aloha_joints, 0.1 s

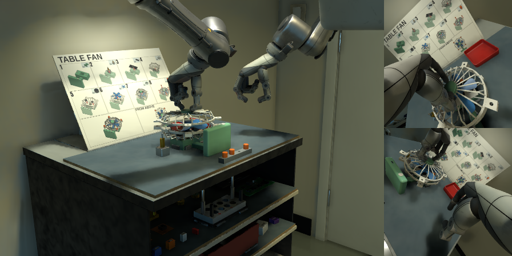R joints 79 67 -125 114 -5 -24 104, 563 -232 118, 0 0 -100, 84 54 0, 16, tips 16 28 122, 18 73 124, 7 47 80, -11 44 71. L joints 83 25 -110 101 37 -70 125, 625 -26 113, 0 0 -100, -99 -13 0, 15, tips 16 -29 122, 18 -71 124, 7 -49 69, -11 -47 61. Torso joints 835. Camera -245 675 346, 75 -62 -25, -64 -77 -2
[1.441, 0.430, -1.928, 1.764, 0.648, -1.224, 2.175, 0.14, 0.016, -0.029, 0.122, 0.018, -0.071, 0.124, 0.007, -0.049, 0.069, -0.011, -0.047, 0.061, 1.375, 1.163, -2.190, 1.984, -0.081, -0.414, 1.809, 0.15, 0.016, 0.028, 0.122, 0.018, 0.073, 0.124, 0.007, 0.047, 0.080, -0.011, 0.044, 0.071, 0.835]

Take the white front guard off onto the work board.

[1.468, 0.491, -1.930, 1.827, 0.653, -1.221, 2.171, 0.00, 0.017, -0.036, 0.120, 0.019, -0.065, 0.122, 0.007, -0.048, 0.069, -0.011, -0.046, 0.061, 1.377, 1.162, -2.191, 1.986, -0.079, -0.416, 1.809, 0.15, 0.016, 0.027, 0.122, 0.018, 0.073, 0.124, 0.007, 0.047, 0.080, -0.011, 0.044, 0.071, 0.835]
